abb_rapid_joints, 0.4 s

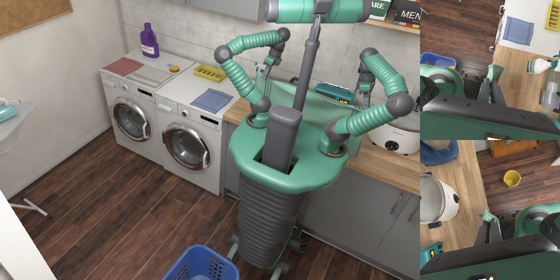R joints 110 42 143 123 -36 103 -52, 261 -265 1296, 0 -26 -97, -100 0 0, 6. L joints 103 49 141 123 -39 107 -47, 262 275 1292, 0 25 -97, 100 0 0, 7. Torso joints 752. Base. Camera -1240 -322 2205, 64 40 -66, 54 -84 1
T_ROB_R: MoveAbsJ [110.4,42.5,143.3,122.9,-35.6,102.5,-52.3], vmax, fine, tool0;
T_ROB_R: g_MoveTo 6.1;
T_ROB_L: MoveAbsJ [102.9,48.6,140.8,123.4,-39.4,107.0,-47.5], vmax, fine, tool0;
T_ROB_L: g_MoveTo 7.3;
Set_torso [751.6];
Set_base [0.0,0.0,0.0];

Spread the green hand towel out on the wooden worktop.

T_ROB_R: MoveAbsJ [104.4,40.6,134.5,131.8,-41.6,93.2,-46.3], vmax, fine, tool0;
T_ROB_R: g_MoveTo 5.7;
T_ROB_L: MoveAbsJ [99.9,45.7,132.4,132.0,-44.7,97.3,-43.8], vmax, fine, tool0;
T_ROB_L: g_MoveTo 8.1;
Set_base [0.0,0.1,0.0];
